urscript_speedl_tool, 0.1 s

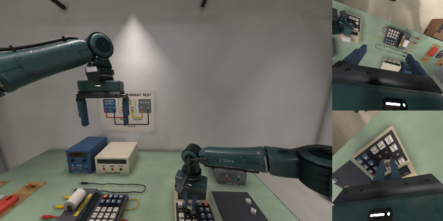R 91 443 384, 0 100 -1, -93 0 37, 17. L -184 105 354, 0 100 0, -100 0 -6, 110. Base. Camera 510, 0 20 98, 100 0 0

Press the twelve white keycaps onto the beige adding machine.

speedl(in_tool([0.021, 0.082, 0.004, -0.02, 0.01, -0.81]), a=5) # right
rq_move(235) # right
speedl(in_tool([0.000, 0.000, 0.000, 0.00, 0.00, 0.00]), a=5) # left
rq_move(0) # left
set_base([0.000, 0.000, 0.00])
